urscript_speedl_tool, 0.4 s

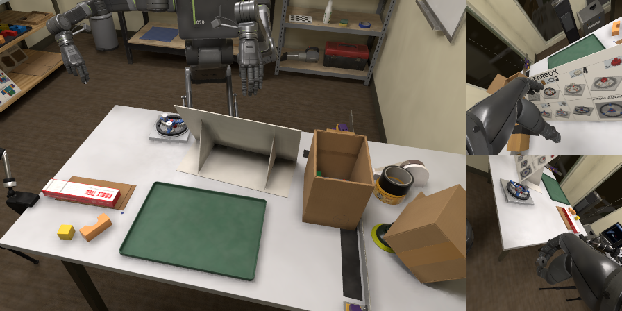R -630 720 1270, 0 100 1, 56 1 -83, 16, tips 15 31 124, 23 63 125, 6 62 125, -10 43 56, -22 42 51. L 48 565 981, 0 100 0, -11 0 99, 96, tips 15 12 123, 21 -106 124, 4 -106 125, -13 -107 122, -28 -104 102. Base. Camera 871, 1 67 74, 100 -2 0

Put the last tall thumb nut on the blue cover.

speedl(in_tool([0.131, 0.196, 0.024, 0.01, -0.01, -1.14]), a=5) # right
rq_move(252) # right
set_thumb([0.000, 0.000, 0.000]) # right
set_index([0.000, 0.000, 0.000]) # right
set_middle([0.000, 0.000, 0.000]) # right
set_ring([0.000, 0.000, 0.000]) # right
set_little([0.000, 0.000, 0.000]) # right
speedl(in_tool([0.000, -0.001, 0.000, 0.00, 0.00, 0.00]), a=5) # left
rq_move(0) # left
set_thumb([0.000, 0.000, 0.000]) # left
set_index([0.000, 0.000, 0.000]) # left
set_middle([0.000, 0.000, 0.000]) # left
set_ring([0.000, 0.000, 0.000]) # left
set_little([0.000, 0.000, 0.000]) # left
set_base([0.000, 0.000, 0.000])
